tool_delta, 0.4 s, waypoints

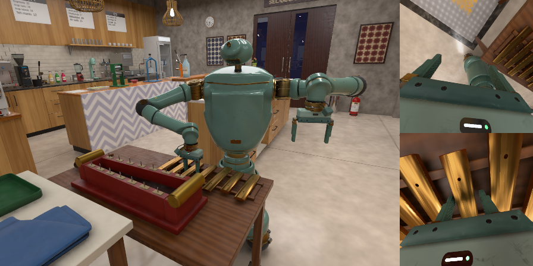R -55 537 992, -1 100 0, -85 0 52, 57. L 427 313 816, 0 100 1, -98 -1 20, 110. Base. Camera 555, -1 32 95, 100 3 0

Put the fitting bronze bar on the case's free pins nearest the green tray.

R500500500500500500460 L500500500 B500500500
